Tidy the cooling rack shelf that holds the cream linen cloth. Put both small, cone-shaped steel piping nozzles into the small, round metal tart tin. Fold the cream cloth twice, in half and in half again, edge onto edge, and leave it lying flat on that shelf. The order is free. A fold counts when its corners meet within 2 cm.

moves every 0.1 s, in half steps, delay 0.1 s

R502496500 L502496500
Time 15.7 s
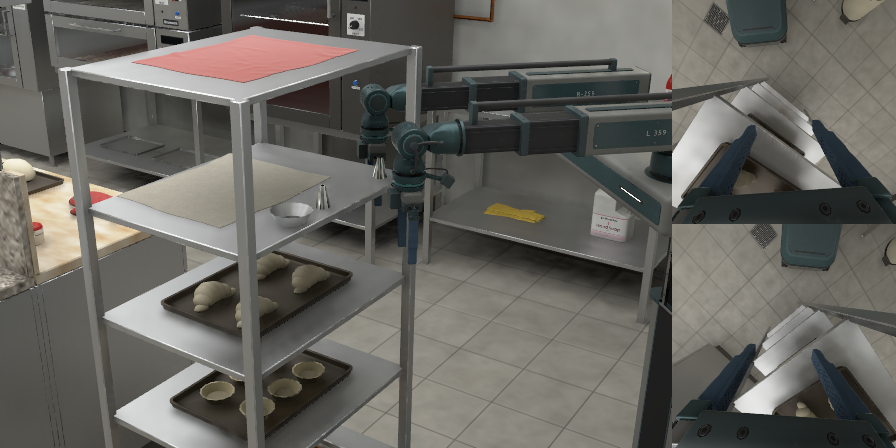C522 R523687760500600500515500401080e549625763 L537687674500600500516500401080e562625679

R502496502500504502500 L502496498500496502500
R499496506497510506500 L501496494499490506500
R497496512497522512500 L501496490499478512500
R494494517494536517495 L500494484500464516495
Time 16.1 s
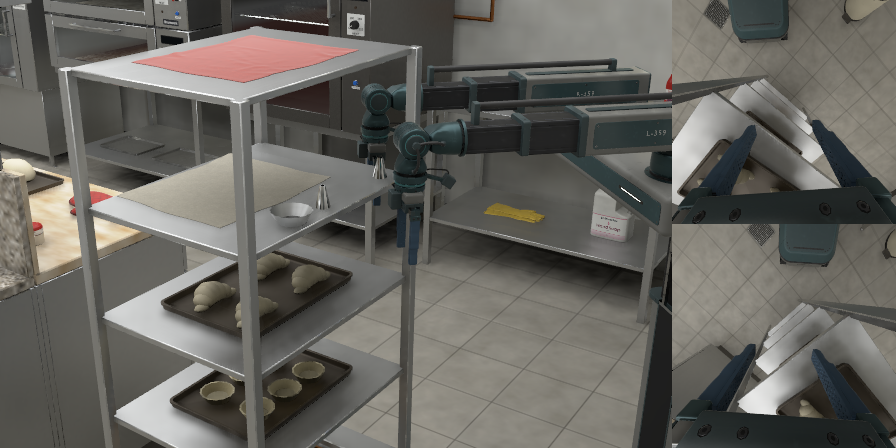C522 R523687761496600499507499400080e551625764 L536687673496600500524501403080e564625678

R494492523490550521500 L498492480504450523500
R491488527485560525497 L495488475507440529497
R487482531479568528500 L495482471510432535500
R485476531471572529496 L493476469518428538496
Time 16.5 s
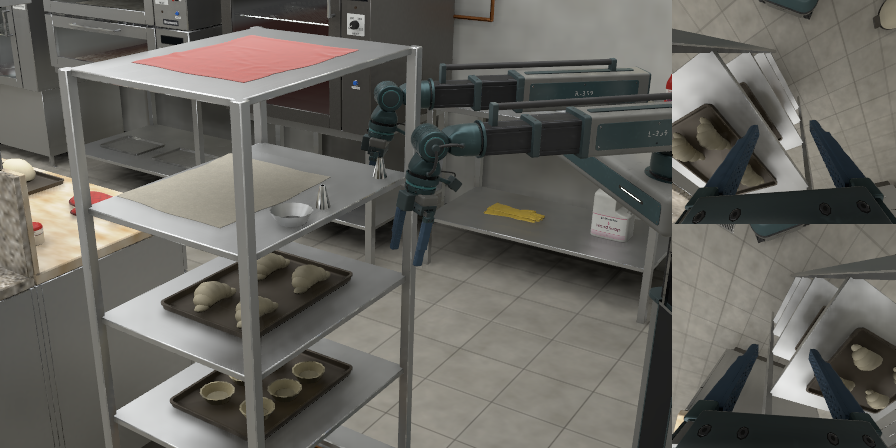C522 R520686766477597494466486407072e560625772 L535686667476597498562514422072e575625675

R485470531463574530500 L491470471526426539500
R485464529457574530497 L491464471534426540497
R485458527451570525500 L491458475540430540500
R488452523445566522497 L490452479544434539497
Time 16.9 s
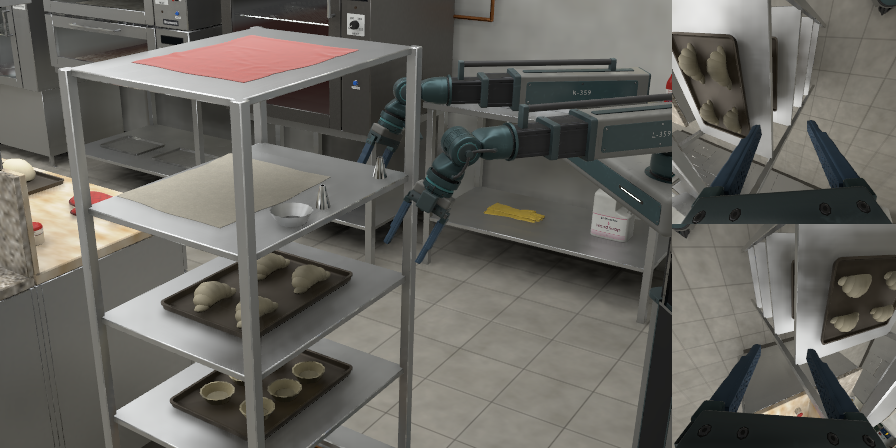C522 R516679773452586485430452447065e572625782 L533679661449586500583549471065e589625669

R488450517442560520500 L490450485549442535500
R491448509442552516497 L489450489551450533497
R488448501442544514500 L486448495551456529500
R486446495442538512496 L482446500553462528496
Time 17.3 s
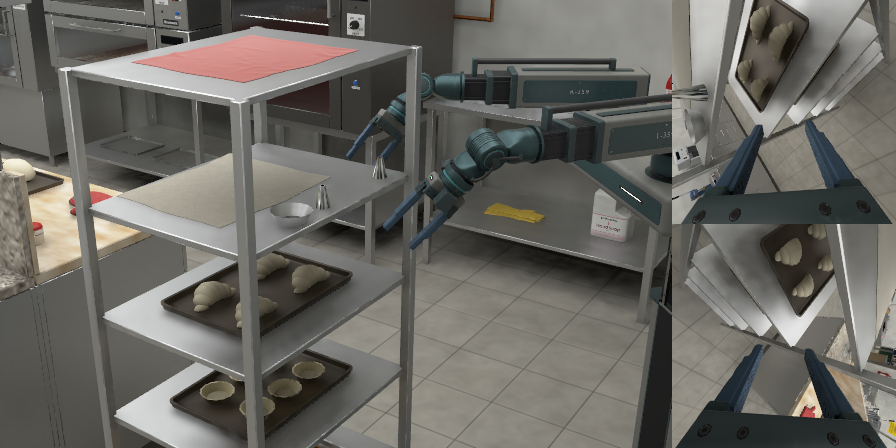C522 R513669775434570474427432503059e580625789 L530669658429570505569568525059e598625665

R481442486439532510500 L475442507557466528500
R476436481433530507496 L471436511562468527496
R470432477427526504500 L466432515566474525500
R466428474425522502496 L464428516570478523496
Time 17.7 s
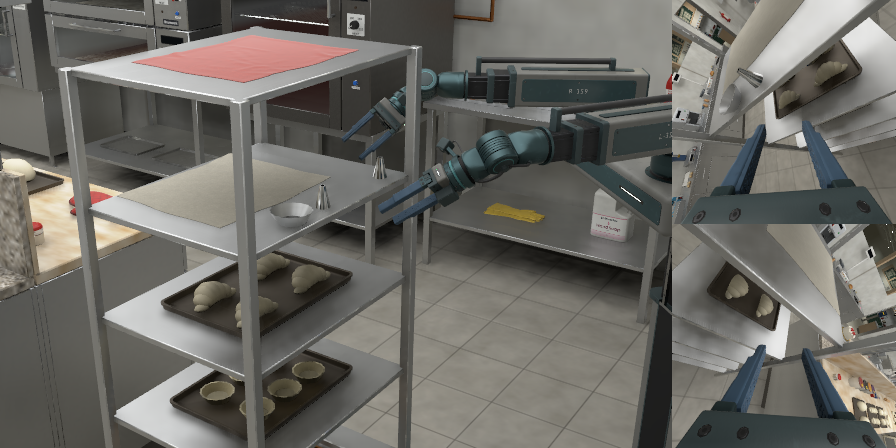C522 R508656771423550460436443551051e581625792 L523656661415550514545557569051e600625662

R466428474426516498500 L462428516570484521500
R468430475430512497500 L464430516569490517500
R470436475436506495500 L466436515563494515500
R474442475444502496497 L472442515553496512497
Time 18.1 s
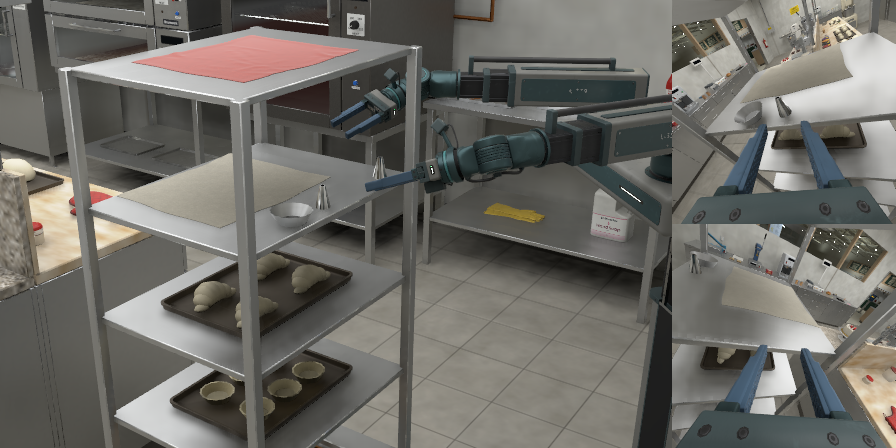C522 R500643765420528447441480578047e576625795 L515643663407528525531520593047e596625659

R480454482458500496500 L479454512541500508500
R489468489472500497500 L487468509528502505500
R497480494484500498500 L493480505516500504500
L500488502506500503500
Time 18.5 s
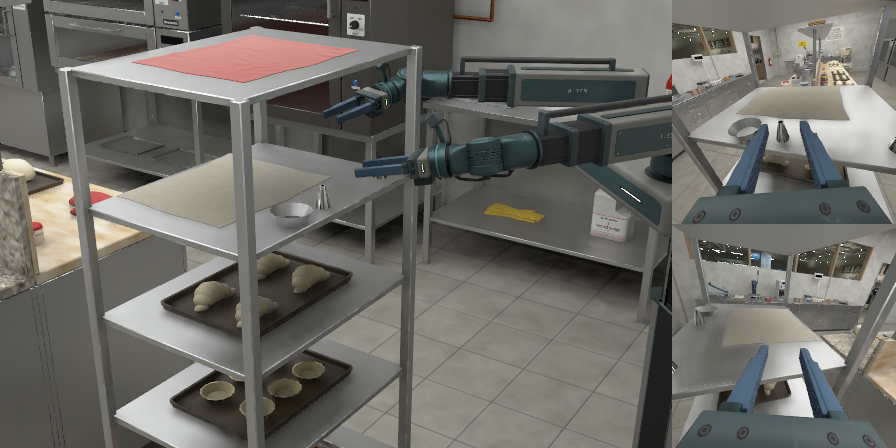C522 R497636763420518442442500581044e572625795 L511636665406518530531500595044e593625657

hold
L504496500
R502496500
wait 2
R506496501 L506496503
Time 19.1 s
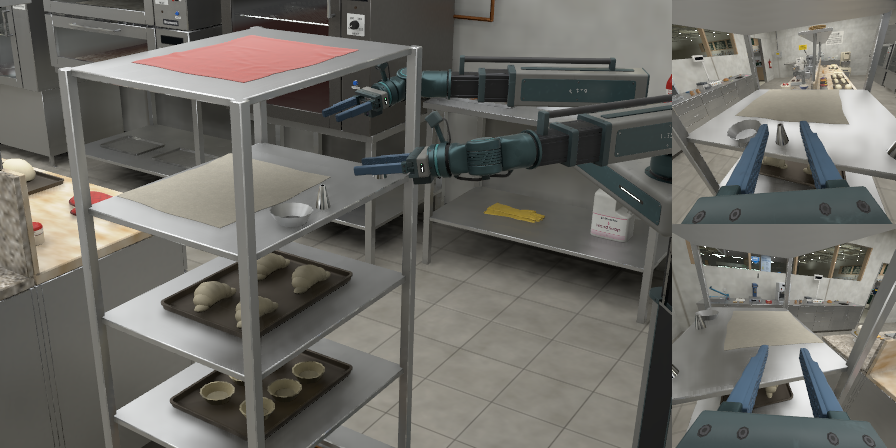C522 R497636763420518442441500581044e572625795 L511636665406517530531500595044e593625657

R506494501500500502500
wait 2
R502498500
L500498500
L484508500498500496500
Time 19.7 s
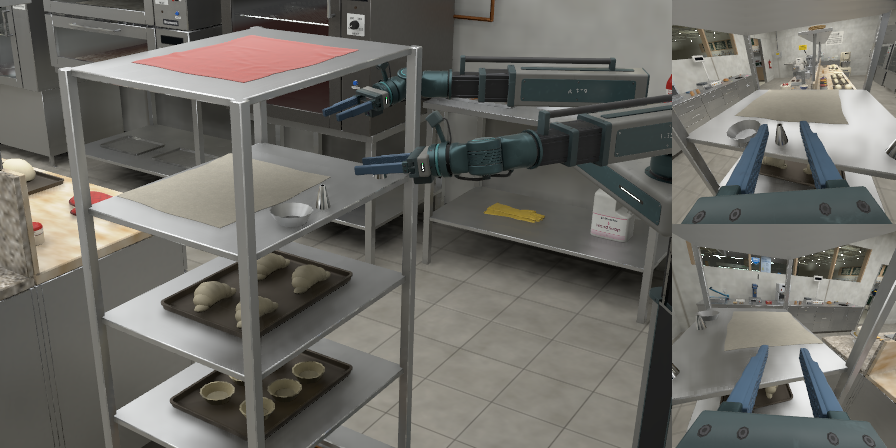C522 R497636763420517442441500581044e572625795 L511636665406517530531500595044e593625657

L466522500497498490500
L450532499495498485500
L446534498494498483497
L456528499495498485497
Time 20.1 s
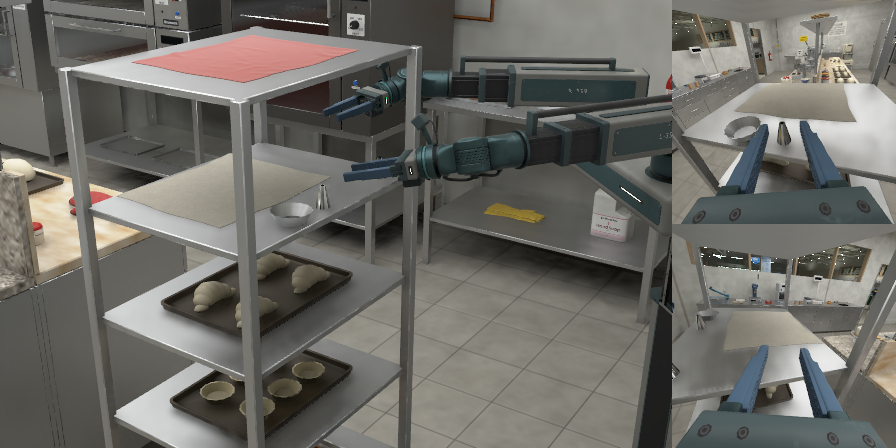C522 R497636763420517442441500581044e572625795 L503641665408526529530500595044e582625657

L472518501497498490500
L488508499
hold
L504496500
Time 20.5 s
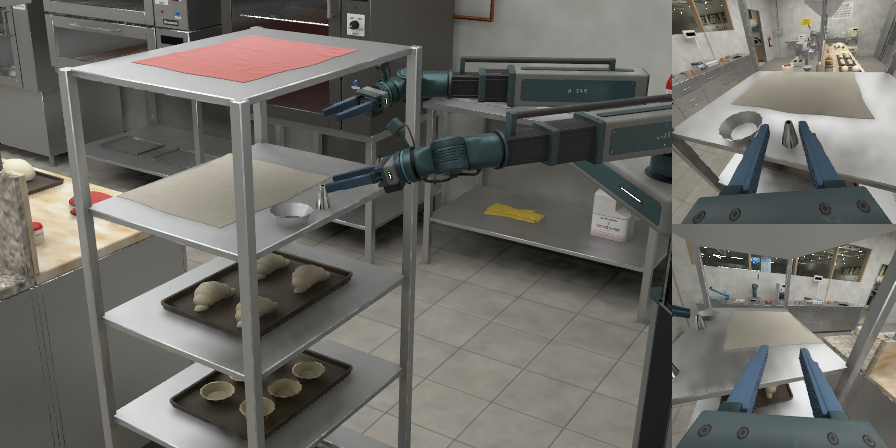C522 R497636763420517442441500581044e572625795 L497645665409532528529500596041e577625658

hold
hold
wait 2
R512500485500490498500 L497510508499500494500
R521504470502480498500 L490522515495500489500
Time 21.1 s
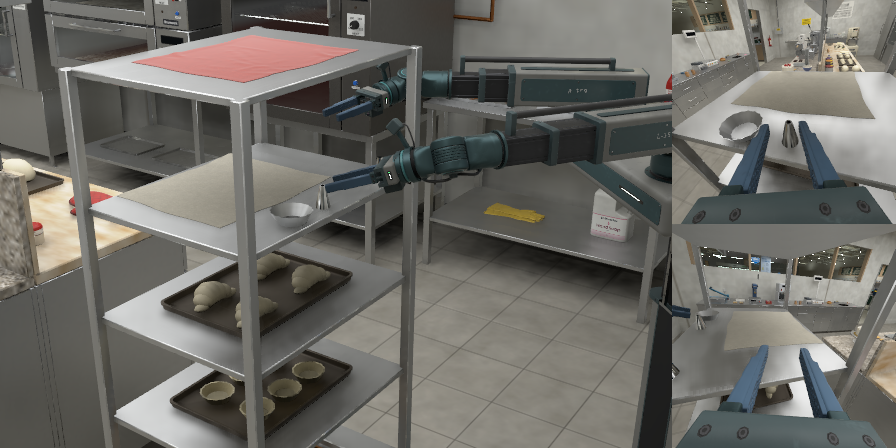C522 R498636761422518440439500579044e572625795 L497646666410533527529500596041e577625658

R529508453504468496500 L482526518495500487500
R539510438504458496500 L476524518495500487500
R548512429505450494500 L476518514497500490500
R552514423507448495500 L483508508499500494473
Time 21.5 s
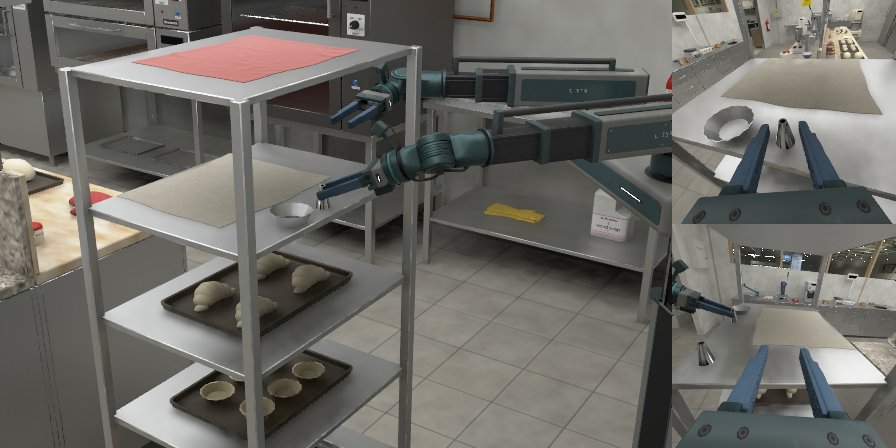C522 R505639749443522421419500559044e566625795 L491651669413542526529500596041e570625661

R554514423508446497500 L494500503
R556514425508446497500
R554514429506448497500
R549512437506452499497
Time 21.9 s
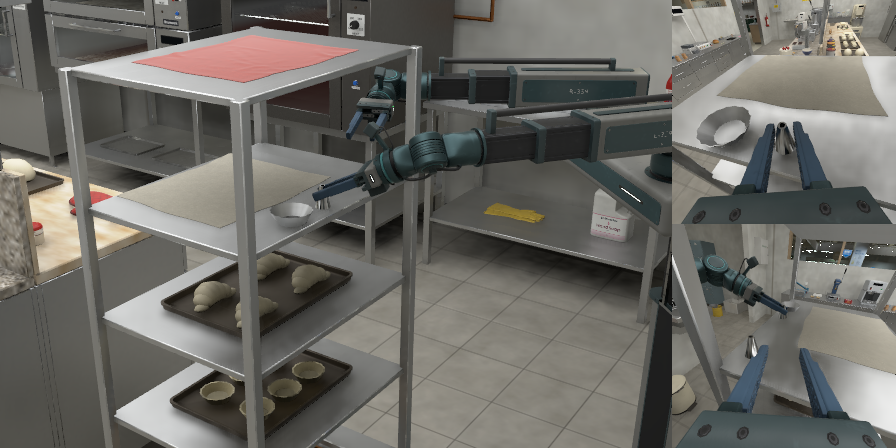C522 R518643731481528406402500519044e556625789 L490652670414543526529500596021e568625662

R540510448506458499497
R533508457506466499497 L502494498500500502500
R525504470504476500497 L500478496503500508500
R518500480502484500500 L495462489506500517490
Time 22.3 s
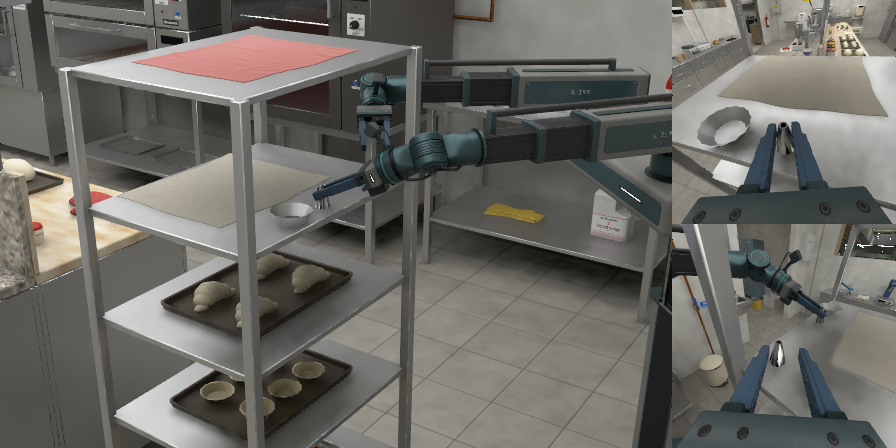C522 R523645723501531405400500499041e548625782 L490650669413541527529500596021e569625661

R511498491 L485452470506500521500
L475454449506500521500
R502498500 L469466432505498515500
L468482424
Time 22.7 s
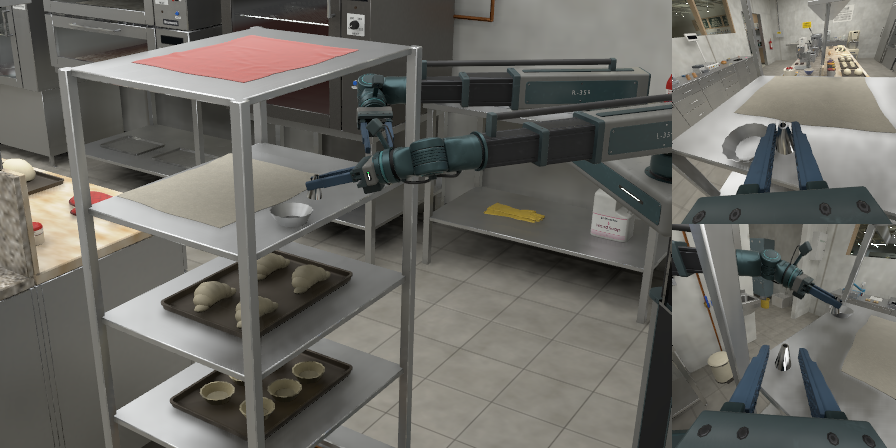C522 R524645722505532405400500495041e547625781 L485642659408528527528500596020e566625652

R502498500500498500500 L471490431500496502500
L478494443500496502500
L486496460
L493496475500498500500
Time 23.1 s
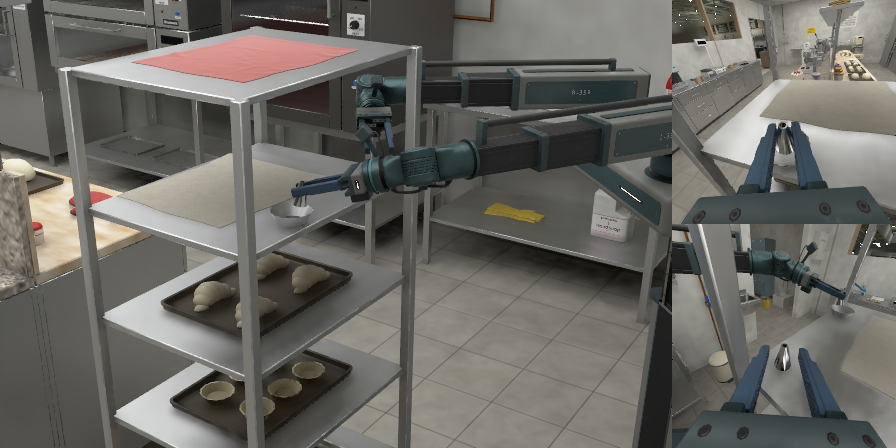C522 R524645722505532405400500494041e546625781 L479642646407527526527500596020e560625642

L497496488
hold
hold
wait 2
R503508490506500501500 L496504502498500496500
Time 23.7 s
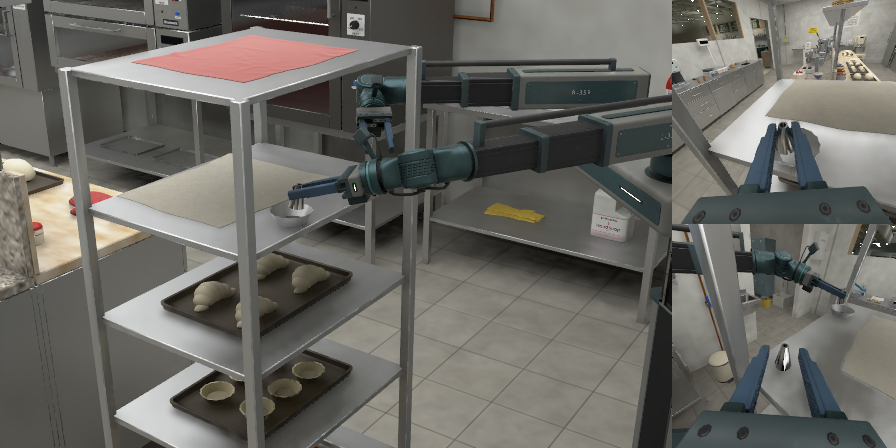C522 R524645722505532405400500494041e546625781 L479642645407527525526500597020e560625641

R502520478512500501500 L492510501499500494500
R503526468514500501500 L490512499499500494500
R504524464514500501500 L494510499499500494512
R503516470510500501500 L498504502
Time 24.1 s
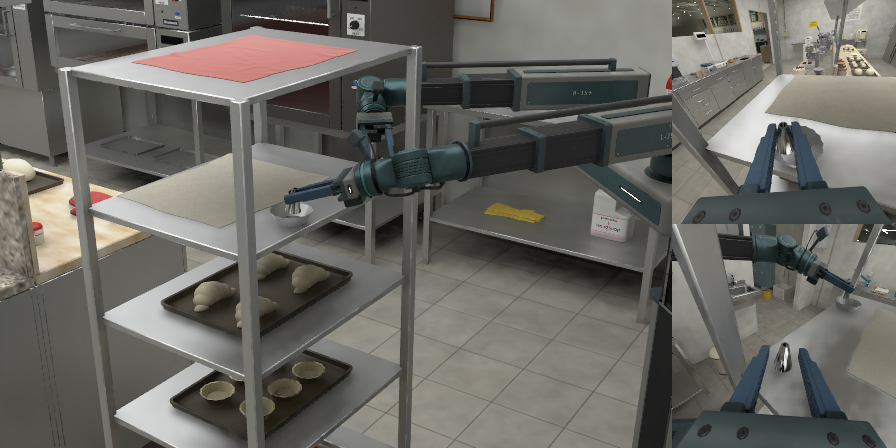C522 R524650716505540409400500494041e547625774 L476645644408531525526500597020e557625640

R504508478506500501500
R503502490
hold
hold
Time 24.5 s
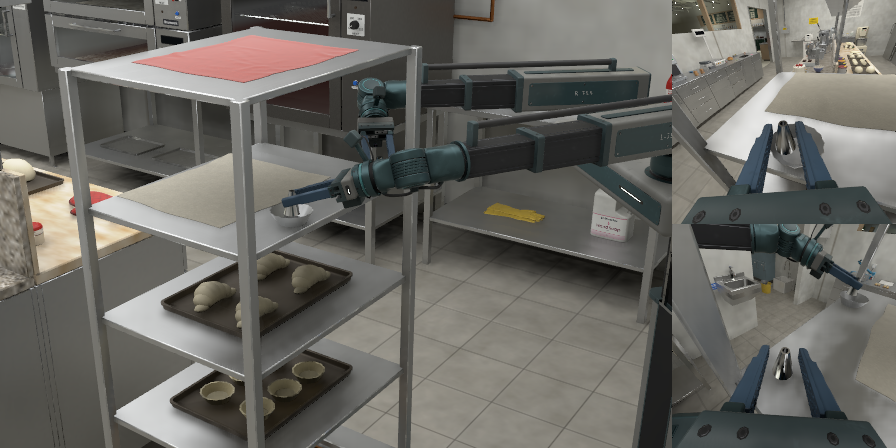C522 R524652713505543410400500494041e547625771 L476645645408532525526500597032e557625641

R502496500500500500473
hold
hold
hold
hold
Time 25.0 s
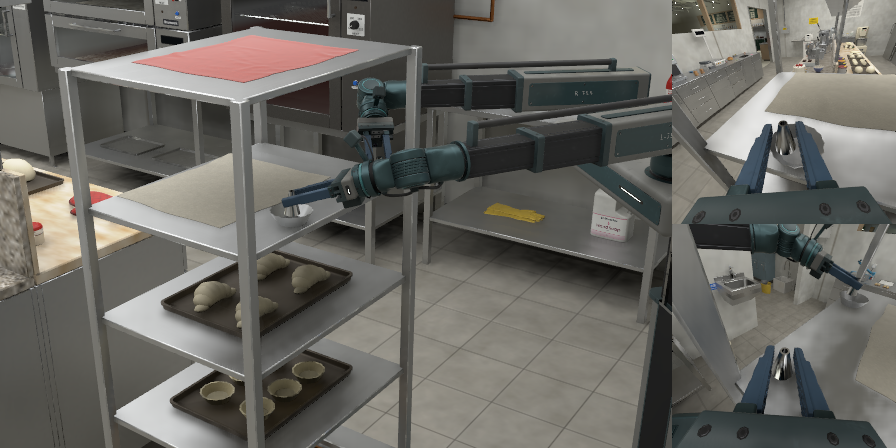C522 R524652712505543410400500494020e546625770 L476645645408532525526500597032e557625641

hold
R502484498494500501500
R497464492484500500500
R480454478478502498490 L510492497500500502500
R456454457478502498500 L523482492501500506500
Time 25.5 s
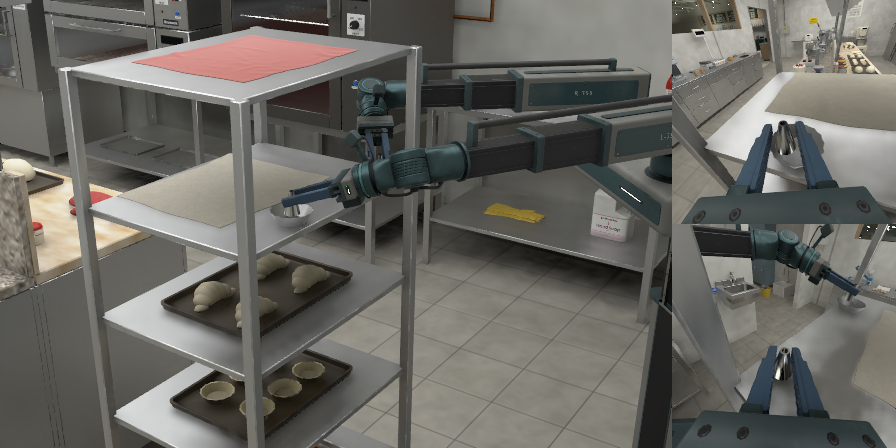C522 R523648711505536407400500494020e545625770 L476645645408532525526500597032e557625640

R434462443484502500500 L545474491503500510500
R416476439490504501500 L567468491505502515500
R410486440 L585466499505506515500
R408490440498504500500 L590468505503512512500
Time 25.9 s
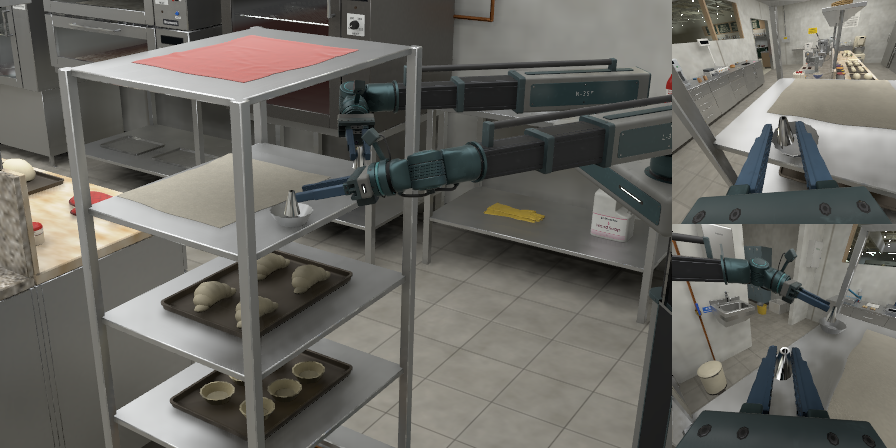C522 R508642699504527404400500496020e528625760 L487640643406524526527500596032e571625639

R408492438498506500500 L584474509503514510503
R410494434498506500500 L571482509503514506500
R415494429498506500500 L555488512502512504500
R422494423 L539490508500508502500
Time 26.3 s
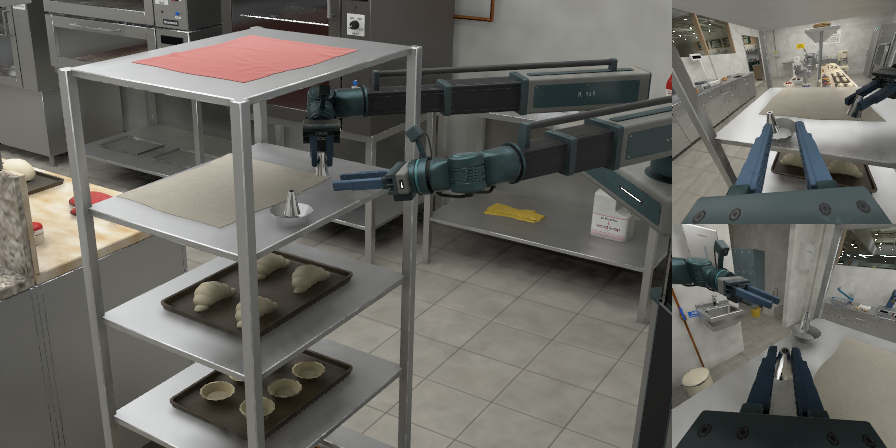C522 R488641684501525403400501499020e510625747 L504636644408518535536500593032e584625636

R442496416500500502500 L525492507500506502500
R468496406500494502500
R492498407500488500500 L504496500
R504500420502482500500
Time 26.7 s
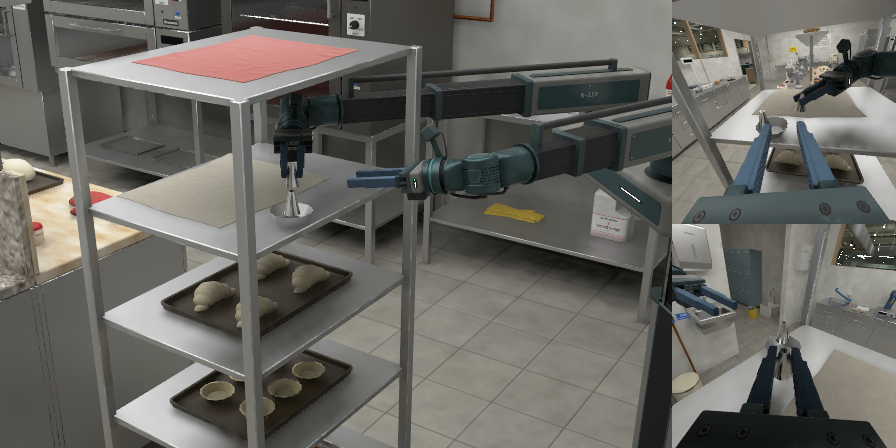C522 R476641665503525403400500497020e498625729 L508635645409516538539500592035e586625636

R510500441502482500500
R510498459502486500500
R508496477500490500500
R505496492
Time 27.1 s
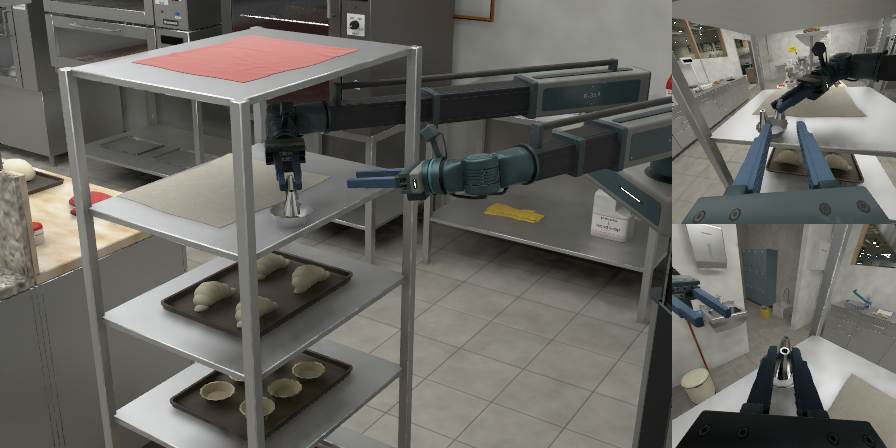C522 R478642652515527405401500485020e493625719 L508635645409517539539500592035e586625636

hold
hold
hold
hold
R502506500506500503500
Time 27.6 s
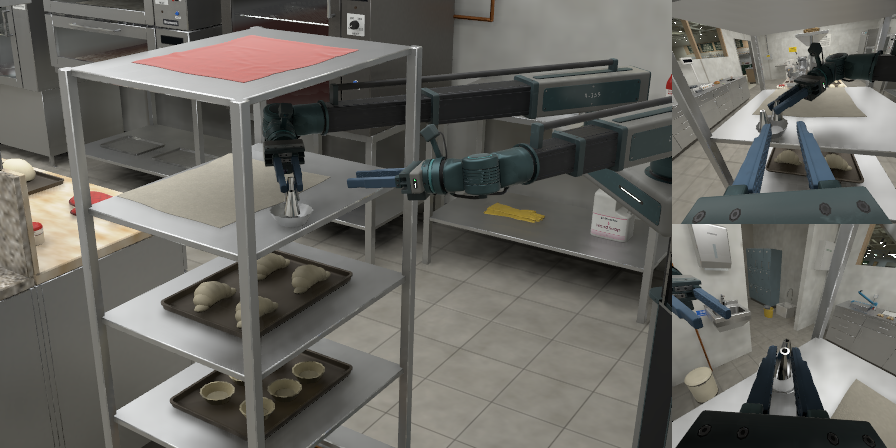C522 R478642652515527405401500484020e493625719 L508635645409517539539500592035e586625636

R502516500510500503512
R504510500
hold
hold
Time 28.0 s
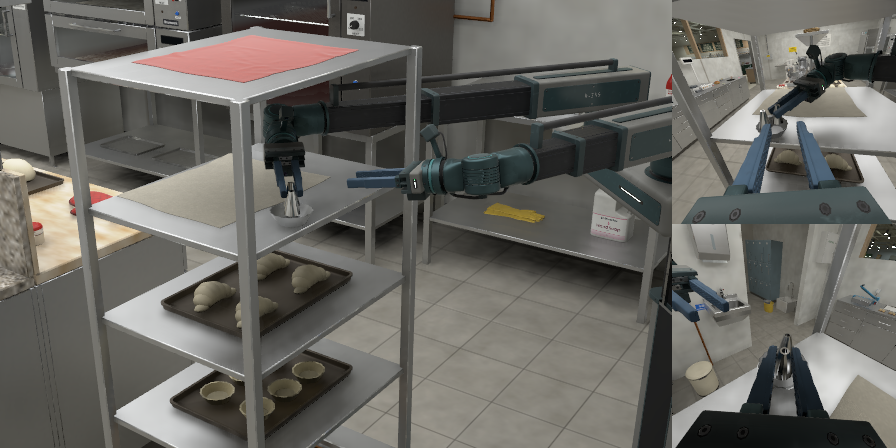C522 R478644652515531406401500484031e493625718 L508635645409517539539500592035e586625636

R502496502
hold
R502494504
R500484518494500499500
R498476538490500499503 L502496504
R501478564492504499500 L494498519500502500500
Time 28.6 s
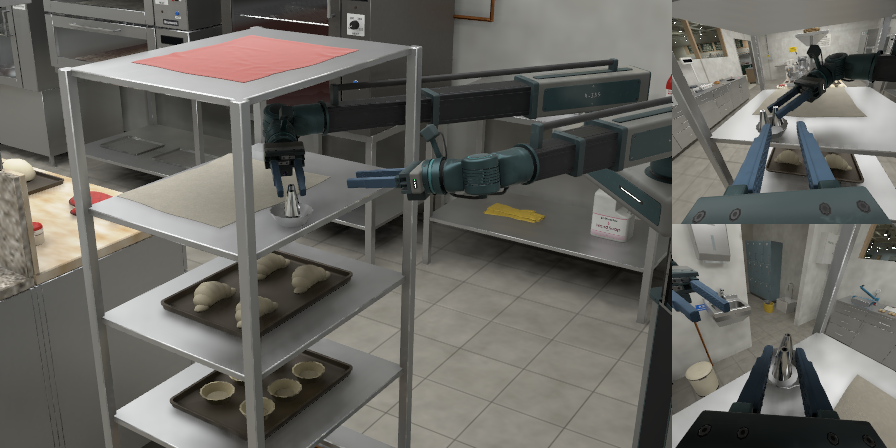C522 R478643654515529405401500484032e493625722 L508635645409517539539500592035e586625636

R507484587494508499510 L484500537500506498497
R520490601498516500500 L472502557498510498500
R525496605500524500506 L462504574498512498500
R513500606502528500500 L457504584498514496500
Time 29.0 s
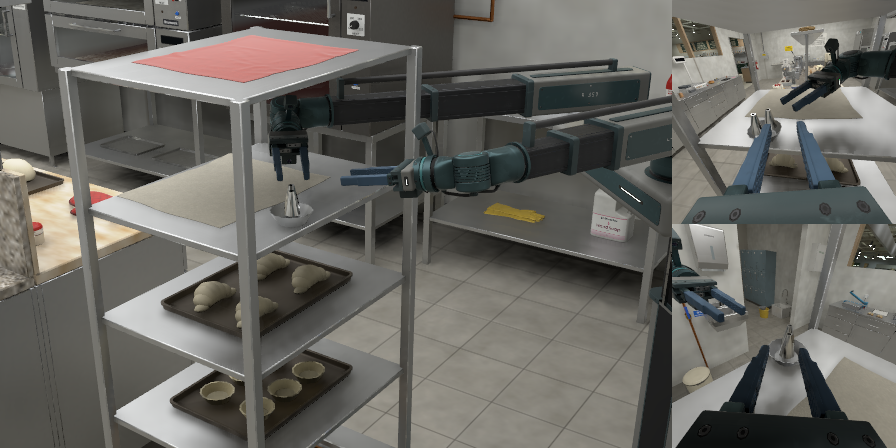C522 R480641673507526404400500493047e503625741 L503636654412518543544500590032e579625642

R495502608504532500507 L454504590498514496496
R478504610504536498500 L455506588498514498500
R474506612504538498505 L459504582498514498500
R472506612504540498500 L467504569498512498500
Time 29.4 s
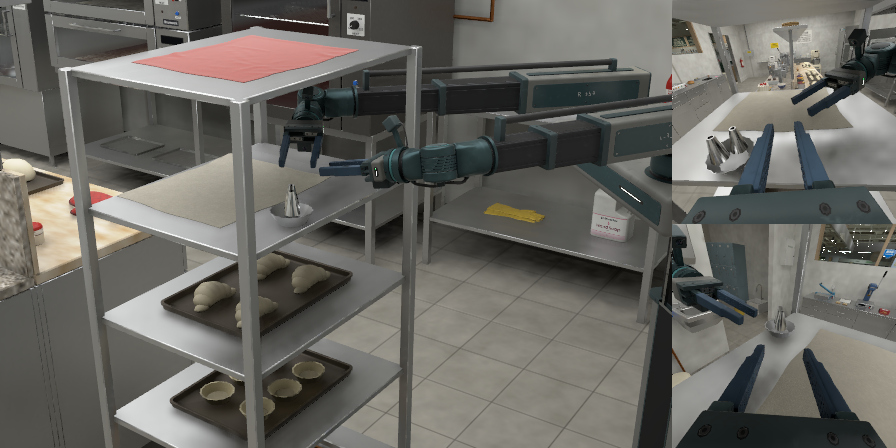C522 R477642696483528405402500518060e515625760 L492638673417521552553500585028e566625652

R472508610506542499506 L472502553498510498500
R471508608506544499500 L482500538
R469508601506544499503 L489500527500504500500
R473506588504538498500 L496498516
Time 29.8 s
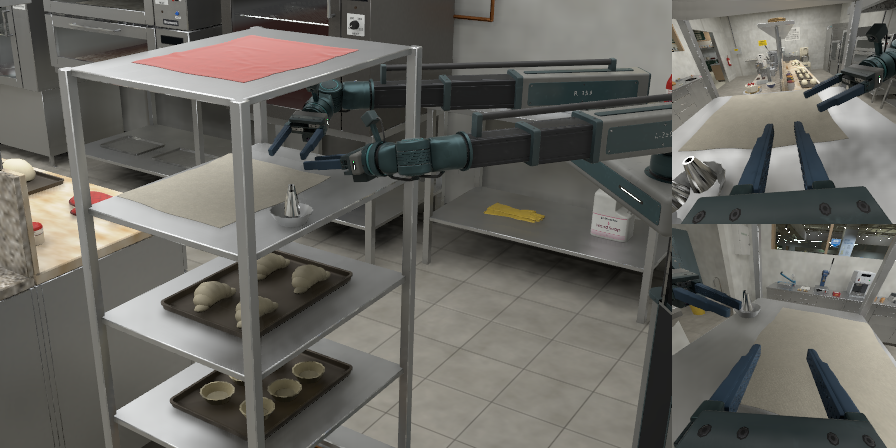C522 R470645722452532419414500551069e526625774 L486639684421523557558500581028e560625657

R478504572502532498500 L500498504500502500500
R484502555502524498500
R490502537502516498500
R494500517502508500500
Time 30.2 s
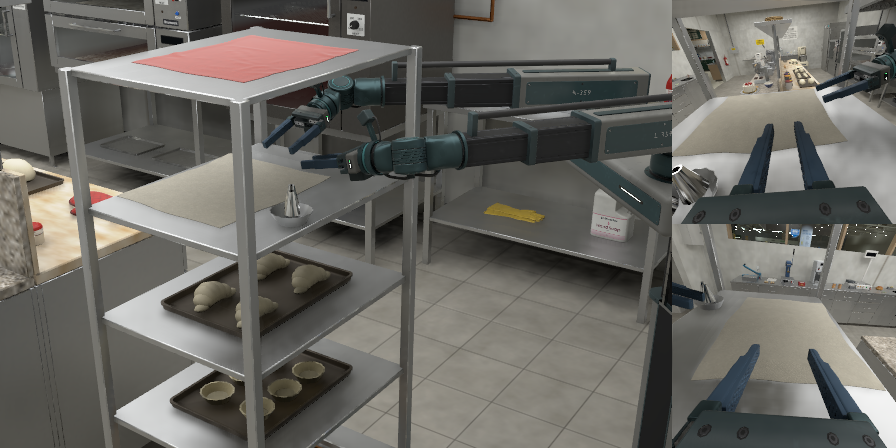C522 R466646734439534428424500565069e530625779 L486640684421523557559500581028e559625657

R499498506
hold
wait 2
R499506494502494496500
R493518489507488493500
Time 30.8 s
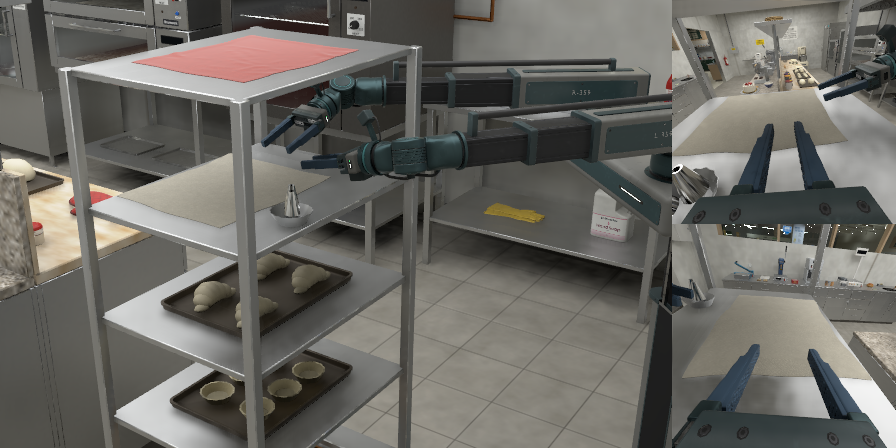C522 R465647735438535430425500566069e529625779 L486639684421523557559500581028e559625657

R487530487513486489500 L502496500
R488536485515488488500
R491532487515494490500
R497522494511498493500
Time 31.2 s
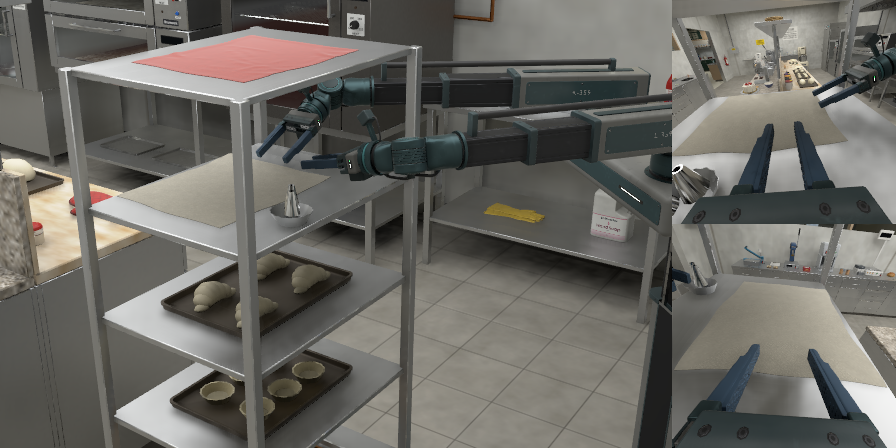C522 R462654732447546428420500559069e520625776 L485639684421523557559500581028e559625657

R502510498506500497500
R502502502502500498500
hold
hold
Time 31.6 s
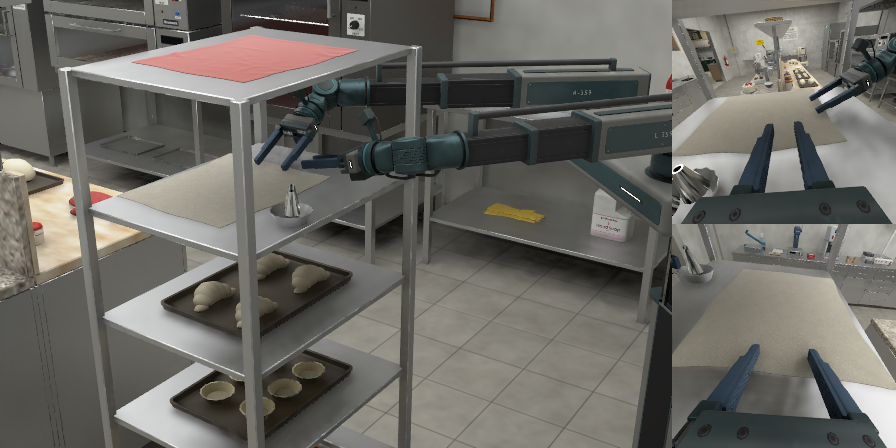C522 R462656732449550430419500559069e519624776 L486639684421523557559500581028e559624657

R517500508 L511498493
R533500515 L522498486
R548500521 L524496486
R550500521 L519496490
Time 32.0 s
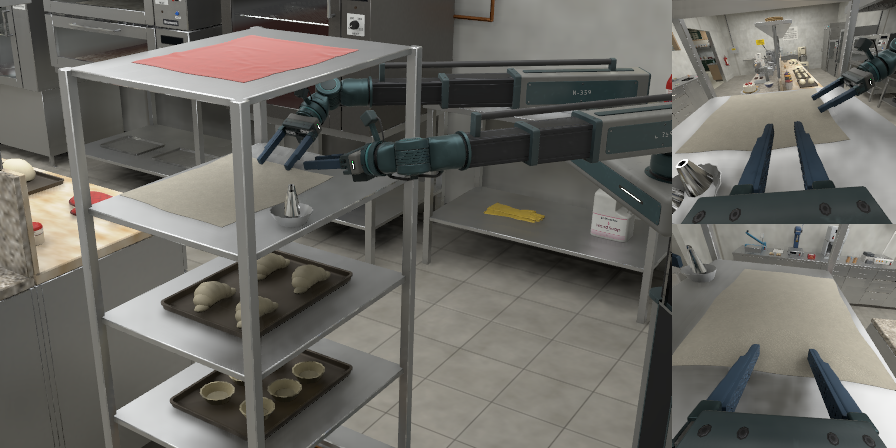C522 R467656734449550430419500559069e525625778 L489639682421523557559500581028e562625656

R542500519 L511498493
R529496513500498500493
R513482507493500505500 L502498500
R495464506487504511490
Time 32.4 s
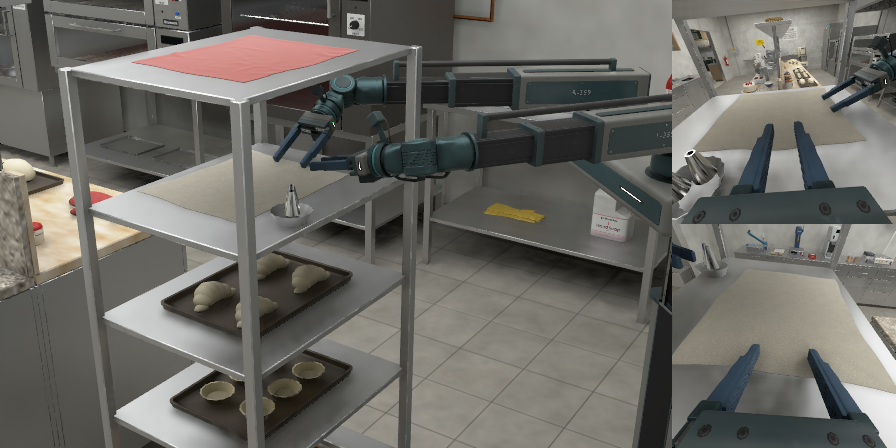C522 R473655737448548429419500559069e531625781 L490640681421523557559500581028e563625655

R468452503483512512479
R438452500482518514469
R412464493487520511500
R398478491493518507487
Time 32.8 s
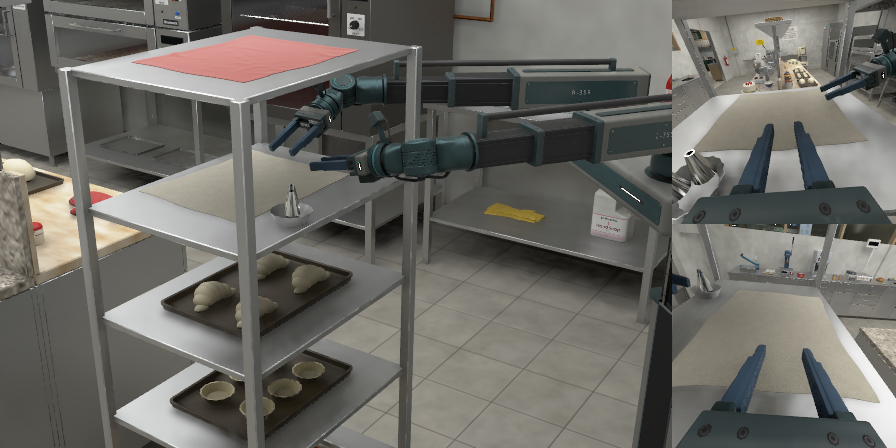C522 R464647737438536430425500566038e526625779 L490639681421523557559500581028e563625655

R399488489498518504500
R409496490500516500500
R424502492502512498500
R438504496502510496500
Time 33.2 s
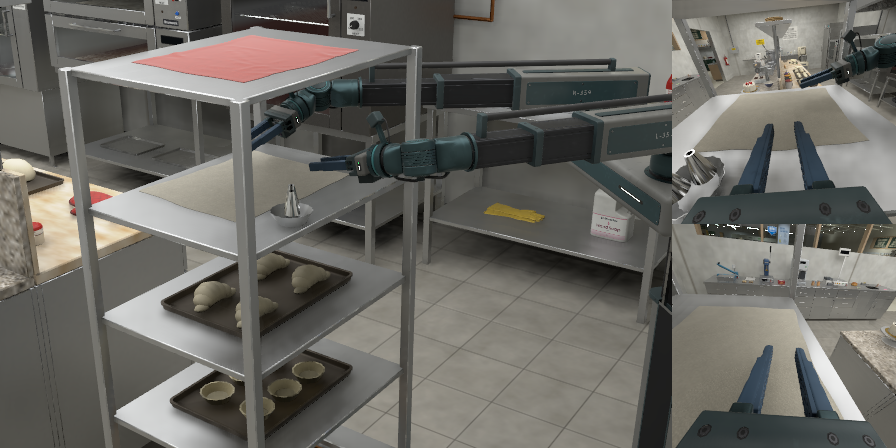C522 R442646735430534438434500575031e510625774 L490640681421523557559500581028e563625655

R456504495502506496500
R472502497502504498497
R488500499502502498497
hold
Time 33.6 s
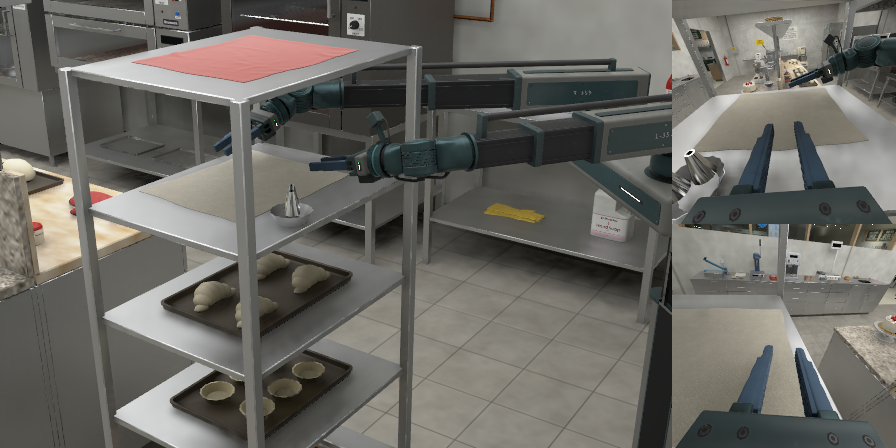C522 R433648734428537441437500577031e503625771 L490640681421523557559500581028e563625655

R504496500500500500497
R504494500500500500497
hold
hold
hold
